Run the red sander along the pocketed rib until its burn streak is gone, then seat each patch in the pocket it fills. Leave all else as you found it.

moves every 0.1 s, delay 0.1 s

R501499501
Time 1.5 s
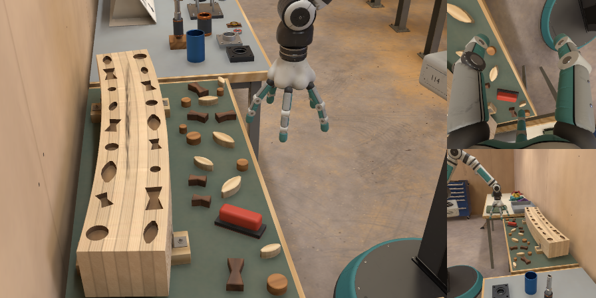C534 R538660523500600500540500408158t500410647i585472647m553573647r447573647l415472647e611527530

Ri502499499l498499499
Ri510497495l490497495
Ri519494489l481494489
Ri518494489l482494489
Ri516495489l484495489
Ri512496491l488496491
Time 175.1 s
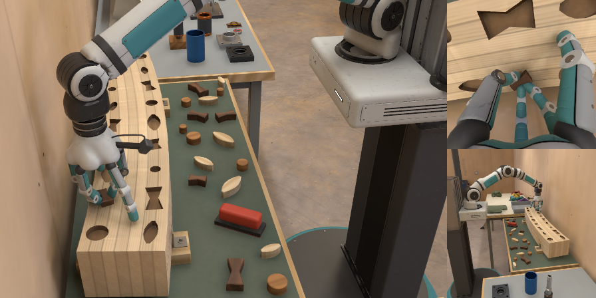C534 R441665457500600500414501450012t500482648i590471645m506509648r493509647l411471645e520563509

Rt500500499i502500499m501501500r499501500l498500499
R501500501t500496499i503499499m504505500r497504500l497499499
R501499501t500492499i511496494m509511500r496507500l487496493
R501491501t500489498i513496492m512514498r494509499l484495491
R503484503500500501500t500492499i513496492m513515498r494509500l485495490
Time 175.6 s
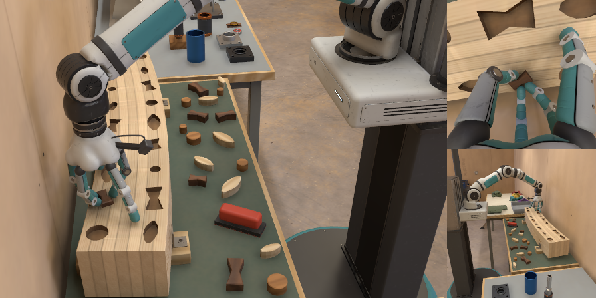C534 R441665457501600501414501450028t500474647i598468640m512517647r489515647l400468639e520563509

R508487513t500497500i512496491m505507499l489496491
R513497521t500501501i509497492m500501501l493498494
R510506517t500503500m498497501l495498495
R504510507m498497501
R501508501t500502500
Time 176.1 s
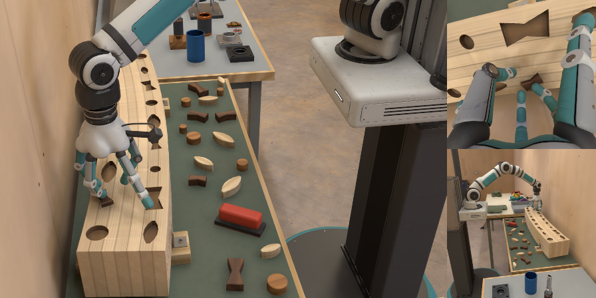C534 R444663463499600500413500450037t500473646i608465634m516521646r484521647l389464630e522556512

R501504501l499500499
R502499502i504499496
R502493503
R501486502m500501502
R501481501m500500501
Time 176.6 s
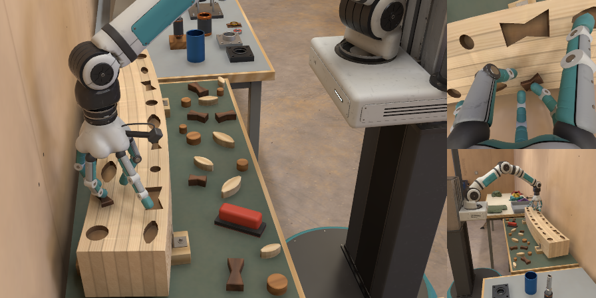C534 R444661463500600500413500450037t500474647i608465634m516521647r484521647l388464629e523555513

R501486501i504499497m499500500
R501494501m500500499
hold
Ri503499497
Rl501500501
Rl511503508
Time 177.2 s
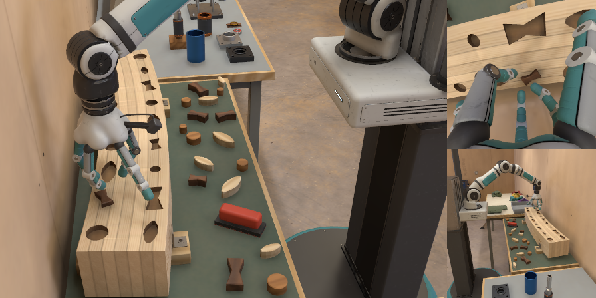C534 R444658463500600501414500450037t500474647i612464630m515522646r484521647l388464629e524554513

Rl512504510
Rl513504509
Rl513505508
Rl514505508
Rl514505507
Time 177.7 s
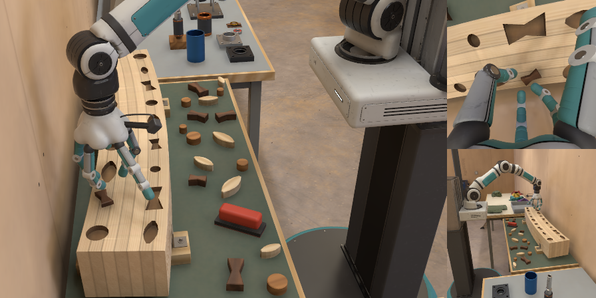C534 R444658463500600501414500450037t500474647i613464629m515522646r484521647l407470642e524554513

Rl514504506
Rl514505505
Rl515505505
Rl515505504
Rl515505503
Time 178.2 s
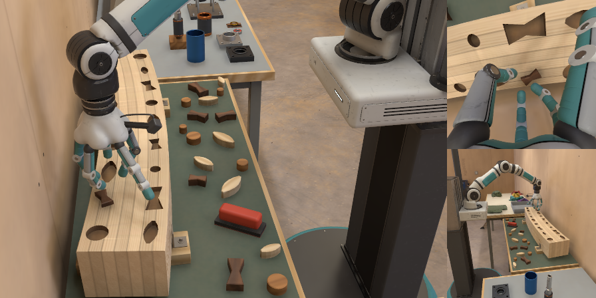C534 R444658463500600501414500450037t500474647i613464629m515522646r484521647l428477651e524554513

Rl512504502
R501498501l509503501
R503493503l507502500
R507489506500499500500
R519489514499496500500l504501499
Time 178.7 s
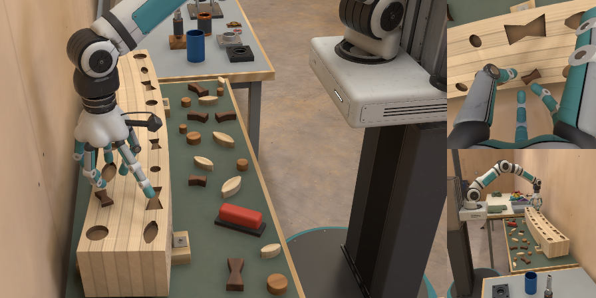C534 R446656464500600501414500449037t500474647i613464629m515522646r484521647l442481652e525552514

R530494523499492500500l504501499
R538500530500489500500l504501499
R541506532501487500500l504501499
R542511532500486500500l504501499
R541513533500485500500l504501499
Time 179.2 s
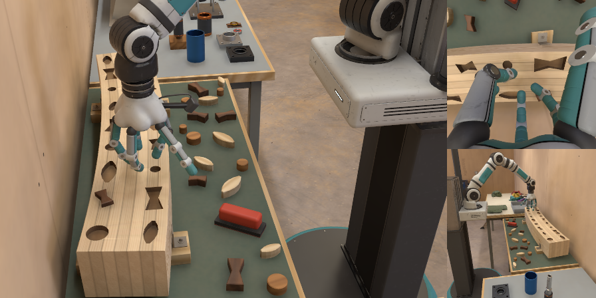C534 R465657478499600500426499433037t500474647i613464629m516522646r484521647l448483651e537537523

R539515535500485499500l504502498
R536516537501485499500l504502498
R532518539501486499500l504501498
R527520541500486500500l504501498
R519523543500486500500l504501498
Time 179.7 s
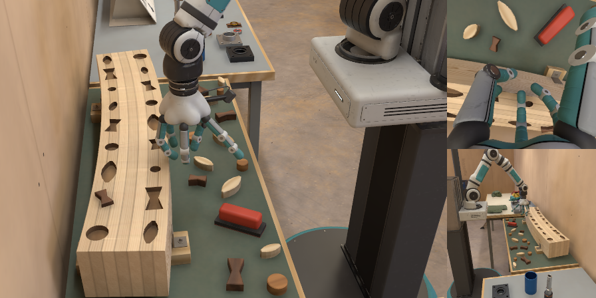C534 R483667498500600500447500415037t500474647i613464629m516522646r484521647l455485648e544530531

R512526543500485500500
R505534538500485500500
R501541531501486500500
R499543520501488500500
R497540511500491500500
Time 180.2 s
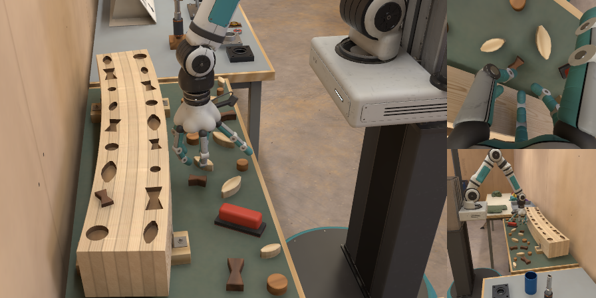C534 R485687516500600500471500404037t500474647i613464629m516522646r484521647l457486647e533536533

R497530505500495500500
R499519502
R500508501
R501501501500500501500
hold
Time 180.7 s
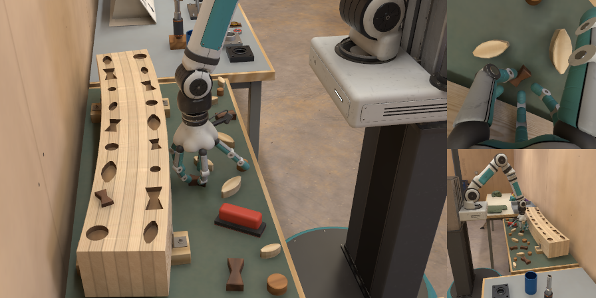C534 R484696517500600500476500403037t500474647i613464629m516522646r484521647l457486647e526542532

hold
R500498501
R501498502500499500500
R501505502
R501513501
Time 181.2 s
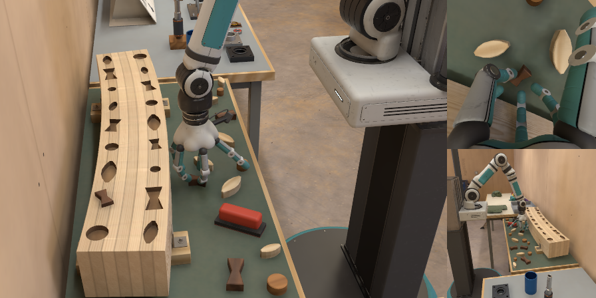C534 R484697517500600500476500403037t500474647i613464629m516522646r484521647l457486647e526542532

R501511501
R501504501
hold
hold
Rt500509500m497496500r503496500
hold
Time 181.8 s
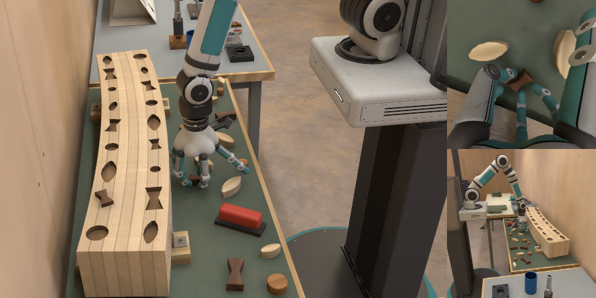C534 R484700517500600500476500403037t500474647i613464629m515522646r484521647l457486647e524544531

Rt500508500m497496501
Rm497496500r503496500
Rm497496500r503496500
Rm497496500r503496500
Rm497496500r503496500
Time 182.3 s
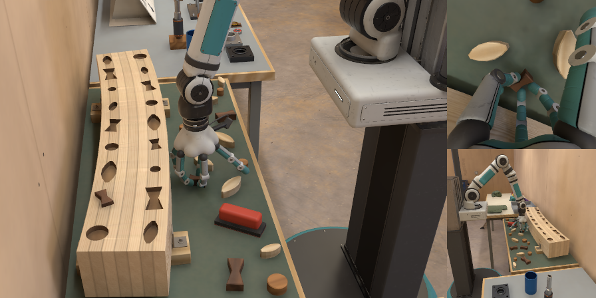C534 R484700517500600500476500403021t500483647i613464629m511516647r489515647l457486647e524544531

Rm497496500r503496500
Rm497495500r503496500
Rr503496499
Rt500502499m497495500r504494498
Rt500503498m498495499r505493496
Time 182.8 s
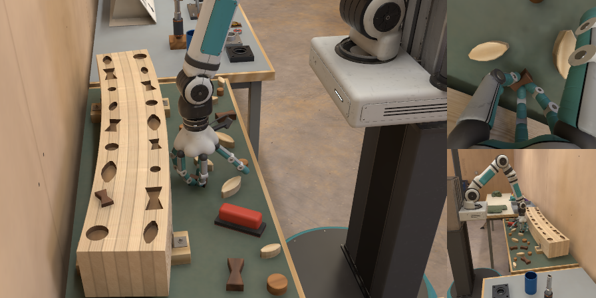C534 R484700517500600500476500403014t500483647i613464629m508511648r492511648l457486647e524544531

Rt500505498m497494499r505493496
Rt500506497m497493497r504494496
Rt500507497r503495496
Rt500509496r501497497
hold
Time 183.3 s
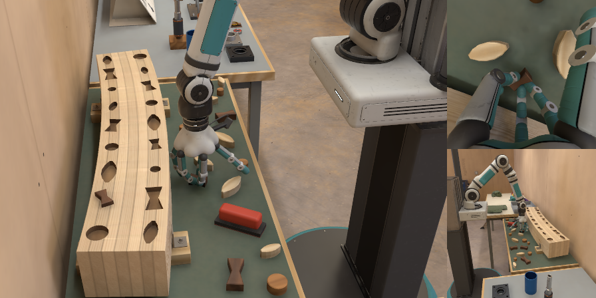C534 R484700517500600500476500403011t500482647i613464629m507509649r494509646l457486647e524544531

R501498501
R501494501
R502487501500501500500
R504474501500508500500
R505463501500516500500
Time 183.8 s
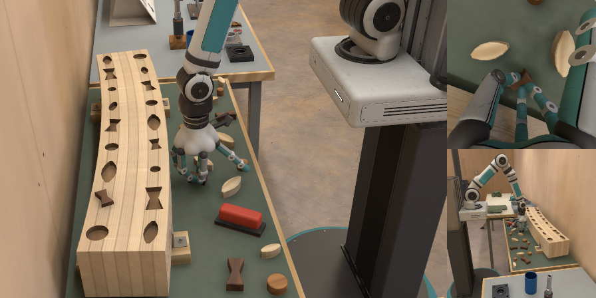C534 R485696517500600500474500403011t500483647i613464629m507510649r493510646l457486647e528540532

R505454500500523500500
R504450498500527500500
R503449496500529500500
R499449494500529500500
R487454492500529500500
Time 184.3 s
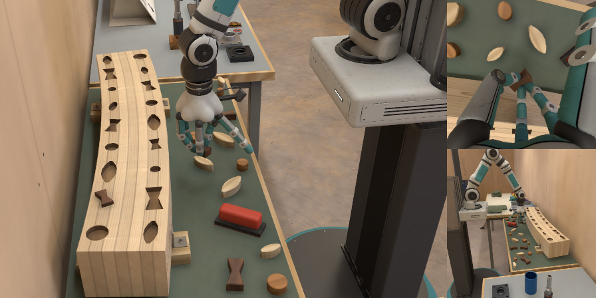C534 R487671516499600501434500425011t500483647i613464629m507510649r493510646l457486647e547527538

R474460489499529499500
R462471488499529499500
R456481488500528500500
R458494489500525500500
R464503491500521500500
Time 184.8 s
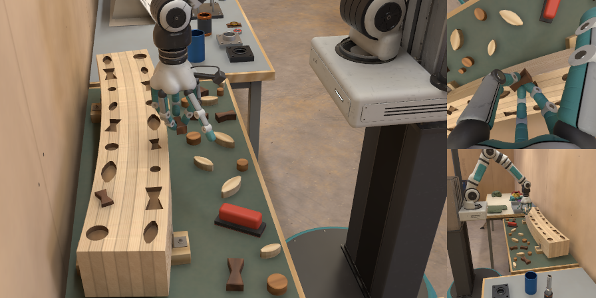C534 R469655509500600500405500469011t500483647i613464629m507510649r493510646l457486647e542529536

R477509495500513500500
R490511498
R499507500
hold
hold
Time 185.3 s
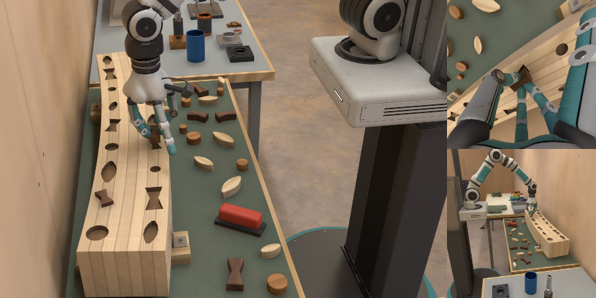C534 R461659507501600501401501484011t500483647i613464629m507510649r493510646l457486647e536534534

hold
R500501501t500502499m497495497r499500500l478493503
R500502501t500508496i498501502m493490494r503496498l433478485
R501502501t500515492i494502505m490486490r506491494l441481488
R501502501t500519488m489483487r509488491l467489490
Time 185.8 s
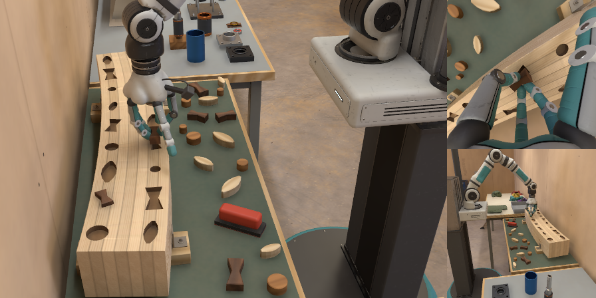C534 R460660507500600501401500484010t500483647i612464630m506509648r493510646l417473647e536534534

R501502501t500518489i494502505m490484488l499500500
R501502501t500518489i494502505l504501503
Ri494502505m491484489l504501502
Ri494502504l502501501
Ri493502504
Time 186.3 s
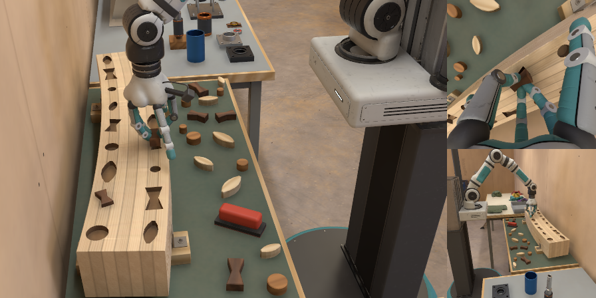C534 R461661507500600501401501484008t500485646i603467638m505508648r494509645l403468642e535534534

Ri493502504l503501502
Ri493502504r508488492l504501502
R501500502500497501500i493502504
R501500502500494501500
R501500502500493500500i495501502l502501501
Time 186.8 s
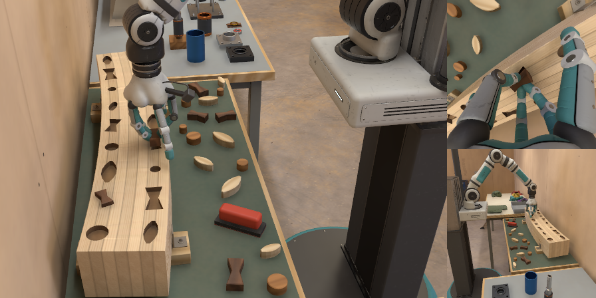C534 R461661507500600501402500481009t500484647i593470644m505509648r494509646l408470644e535534534

R501500503500494500500
R501502502
R501503501499499500500
R501504501
R501504502m492484489r507488491l502500500
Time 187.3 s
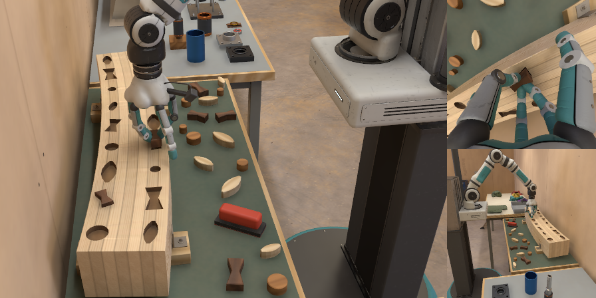C534 R461663507500600500403500474009t500484647i589471645m505509648r494509646l409471645e534535534

R501504501
R501505501
R501505501
R501504501
R501502501
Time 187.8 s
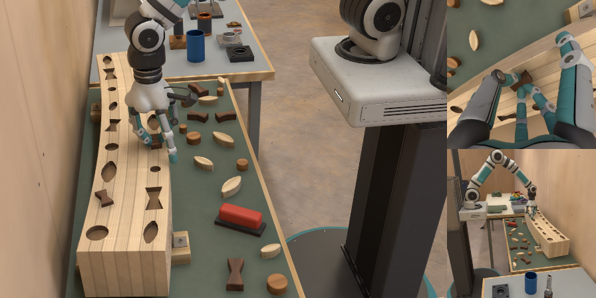C534 R460665507500600500403500474008t500484647i589471645m505508648r494509645l411471645e533536533

Rm493484490r507488492
hold
hold
Rt500510495m497492496r504494496
R501501501t500501500m499500500r500499500
Rt500499500m500501500r500501500
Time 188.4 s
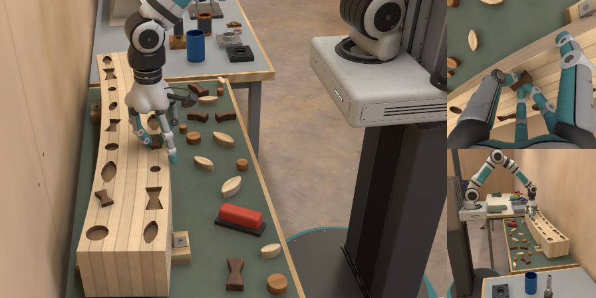C534 R460665507500600500403499474009t500483647i589471645m505508648r493508645l411471645e533536533

Rm501501500r500501500
R502501501t500500499m501501500r500501500
Rt500499500i502500499m501502500r500501500l498500499
R501500501t500496500i503499499m504505500r498504500l497499499
R501499501t500491499i512496494m510512500r495507500l487496493
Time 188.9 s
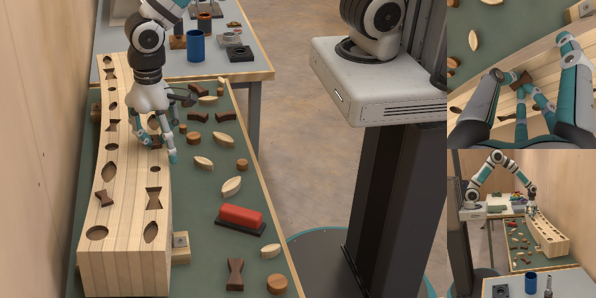C534 R460665507500600500403500474014t500481647i590471645m506510647r491511646l410470644e533536533

R501491501t500486499i513496492m513516499r493510500l484495491
R503484503t500487499i515495490r493510501l485495490
R511487511t500496500i512496491m505506500l489496491
R519497519t500502501i509497493m501500501l493498494
R514506515t500504500i506498495l495499495
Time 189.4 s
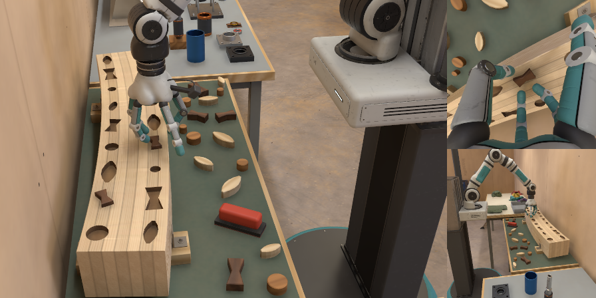C534 R463661510500600500403500474044t500468646i608465634m518525646r484522647l392464633e536533535

R506511506t500503500
R501508501m499499500
Ri501500499
R503499503501500499500
R504494504m501503502
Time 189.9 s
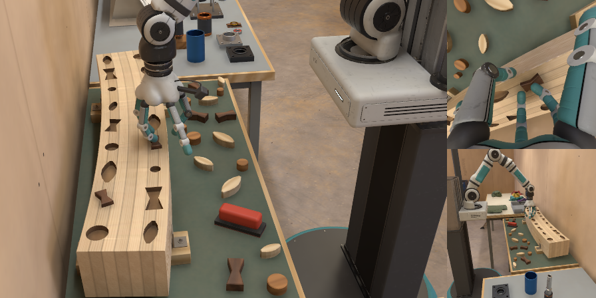C534 R466663512499600499403499474040t500472646i612464630m516522646r483523647l388464629e538532536

R508490508501498499500l500500501
R514490515500494500500m500501500
R524499525500488500500m500499500l500499500
R531512531500482500500
R530526532500479500500
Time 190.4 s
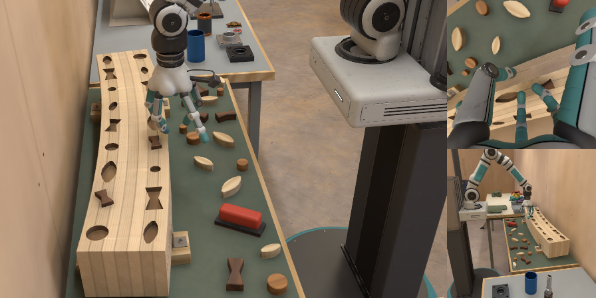C534 R475663522500600500409500458041t500472646i613464629m517523647r483523647l389463630e544528541

R526536530500478500500l498500498
R522543526501478500500l496499497
R518546521501478500500
R513546516500479500500l498499498
R510543511500482500500
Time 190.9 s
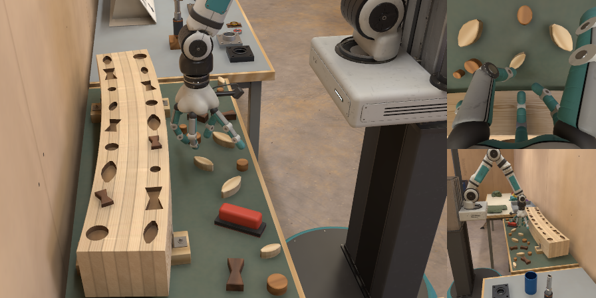C534 R486686534500600500433500426041t500472646i613464629m517523647r483523647l387463629e533534543

R506532506500489500500
R503520503
R501508502
R501502501
hold
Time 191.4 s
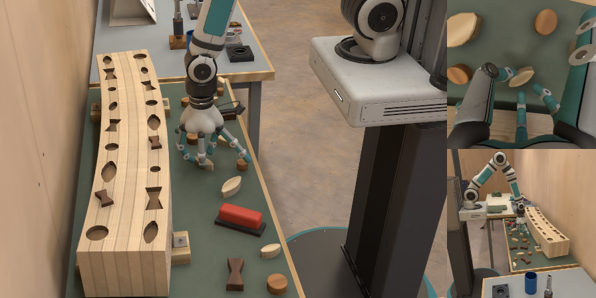C534 R487696536500600500441500420041t500472646i613464629m517523647r483523647l387463629e526540542

hold
R500504501t500503500m497497500r502497500
R501509501500499500500t500504500m496495500r503496500
R501509501t500504500r503496500
R501505501t500504500m496495499r503496500
R501502501t500504500m496495499r503496500
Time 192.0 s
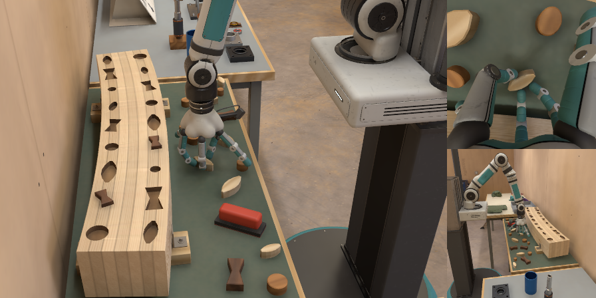C534 R487700536500600500441500419030t500476646i613464629m513518647r486519647l387463629e524542542

Rt500504501m497495500r503496500
Rt500504500m497496500r503495500
Rt500499500m501500500r504495500
Rt500505497i499500501m497496497r503497497
R501498501t500512494i495501504m494491494r506493494l503501503
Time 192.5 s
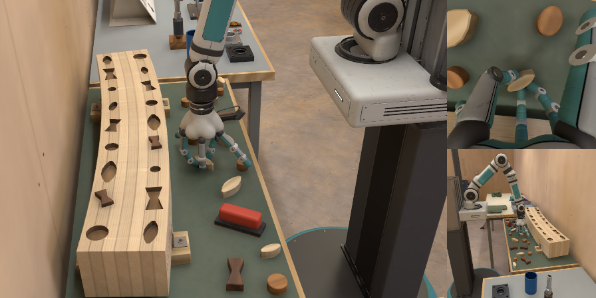C534 R487700536500600500441500419024t500477647i613464629m511515647r490515648l387463629e524542542

R501493500t500519490i494502505m491487492r507489492l506502505
R501486497500501500500i494502505m491487492r508488492l507503506
R500475488500503501500i494502505r507488492l506502505
R500467478500506500500i494502505l506502505
R500466467500510500500i494502504l506502505
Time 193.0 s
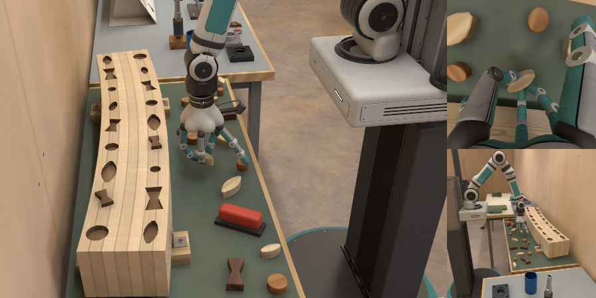C534 R487690530500600500437500422021t500480646i604466636m509514646r490515646l395466636e531536540

R499469459500514500500i494502504m493487492r507488493l506502504
R499472454500515500500i494502504
R499475453499515500500i493502504
R498478452499515500500i493502504m493486492r506488493l504502503
R497479451499515500500i494502503l506502503
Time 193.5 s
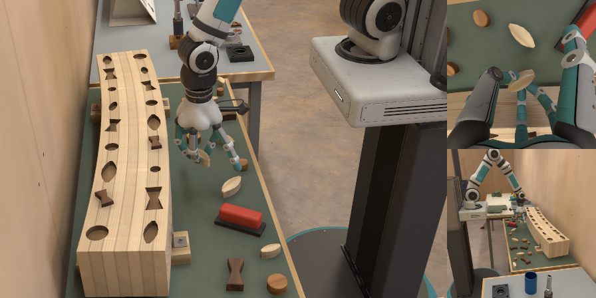C534 R486676506499600501419500442021t500480646i594469642m509514646r490515646l402468641e541531531

R495480451499515500500i495502503l505502503
R494481451499515499500
R492482451499515499500t500518490m494486492l503501501
R490483451499514500500
R488484452499514500500
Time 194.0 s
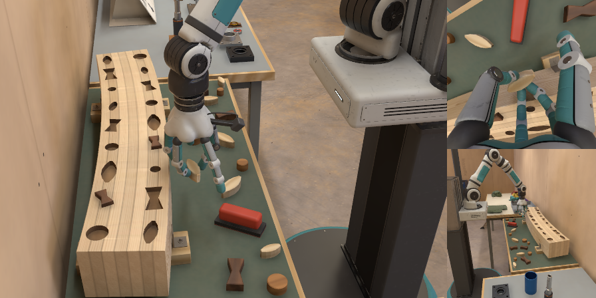C534 R482666479500600501406500466021t500480646i590471645m510514646r490514646l409471644e543534522

R486484452500515500500l502500501
R485485452500515500500
R484486451499515500500
R483488451499515501500
R483490452499514501500
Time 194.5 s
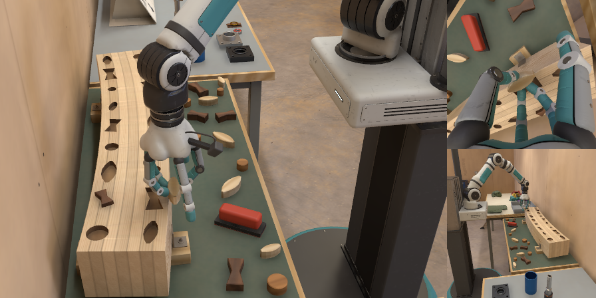C534 R473659452500600501400500494021t500480646i589471645m510514646r490514646l411471645e538543510

R484496455499511500500
R486501461499508500500
R491507475499505500500
R496509488
R499506497m495485492r505487493
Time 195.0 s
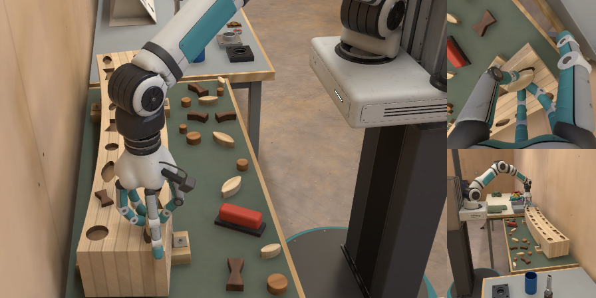C534 R467661434501600500400501507021t500480646i589471645m510514646r490514646l411471645e533556500

hold
hold
R501499501500500501500
R501499501
hold
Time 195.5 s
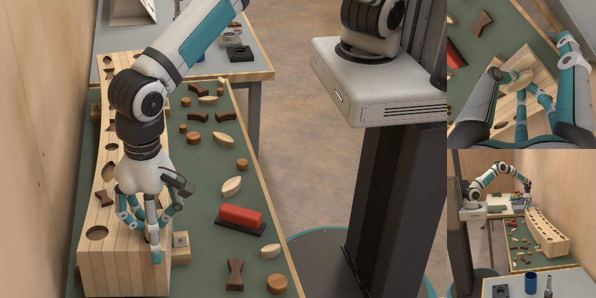C534 R467662434500600500400500507021t500480647i589471645m510514646r490514646l411471645e533556500

hold
R500499503500502500500
R499499503500503500500
R499501503
R500503502499501500500
R501503501
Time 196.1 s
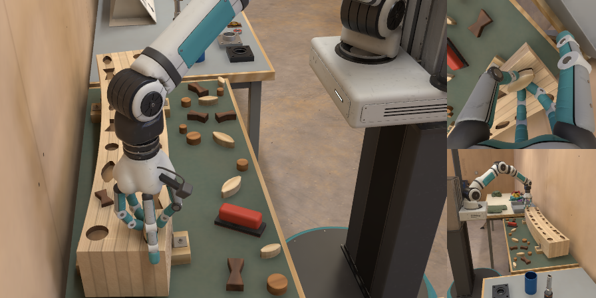C534 R466662435500600500401500510021t500480647i589471645m510514646r490514646l411471645e532556500

R501503501
R501504501
R501504501
R501504501
R501503501
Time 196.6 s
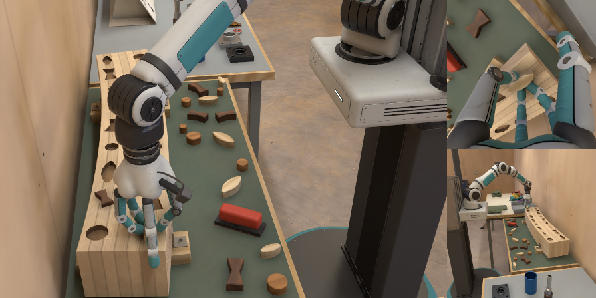C534 R466665435500600500401500510021t500480647i589471645m510514646r490514646l411471645e532557500

R501501501m495485492r504487494
hold
hold
Rt500509495m497492496r502493497
R501499501t500501500m499500500r500500499
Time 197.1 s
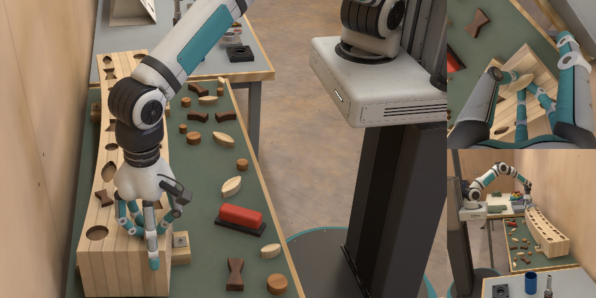C534 R466666435500600500401500510021t500480647i589471645m510514646r490514646l411471645e532558500

Rt500499500m500501500r500501500
Rm501500500r499501500
R501499501t500499500m501500500
Rt500499500m501500500
Rt500495499i502500499m504504499r496504499l498500499
R501497501t500490499i512496493m508509499r493508499l488496493
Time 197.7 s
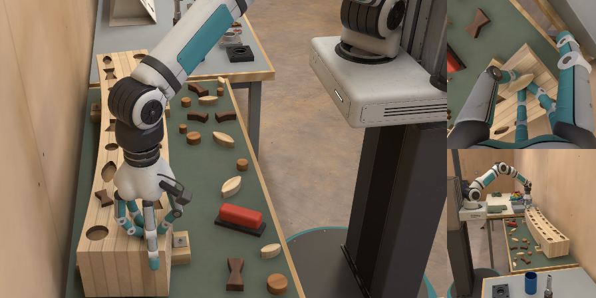C534 R466666435500600500401500510025t500477647i590471645m511516647r489516647l411471645e532557500

R501490501t500487500i513496492m509512500r492510500l484495490
R504484503501500500500i513496492r494509501l485495490
R517488509t500497501i512496491l488496491
R529498513i510496491l491497493
R522506511t500501500i507497493r499501500l494498495
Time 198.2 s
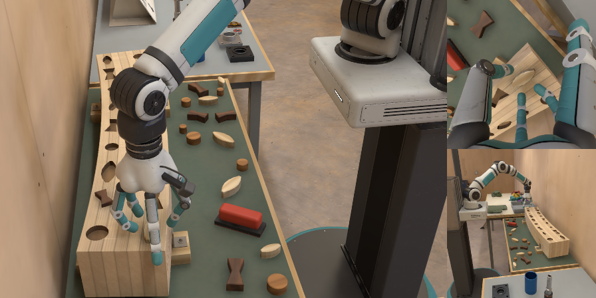C534 R471662437500600500401500510053t500465647i607466635m520528647r481527647l392465633e536551502

R508510505i505498496
R501508501l499500499
Rl499500499
R502499502
R504494502m502502503
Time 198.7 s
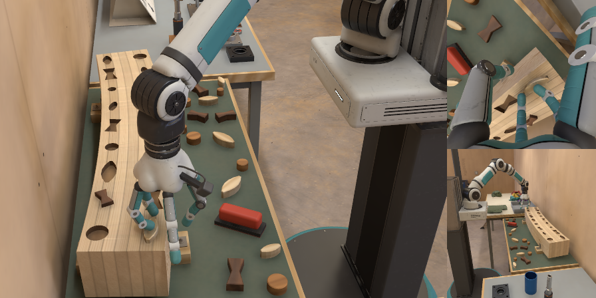C534 R474664438499600500401499511052t500465647i613463629m519526645r480528647l388464630e537550502

R511490500m502502502
R521489496
R535498494m500499500
R546510493m499499499
R551519494
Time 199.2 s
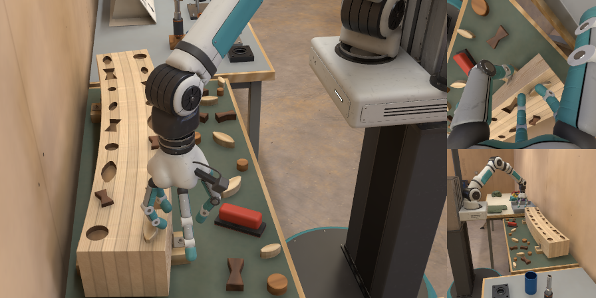C534 R486662436500600501401500510054t500465647i613463629m521528647r480528647l388464629e544545502

R551523496
R550527499
R549529500
R547531500
R543534500
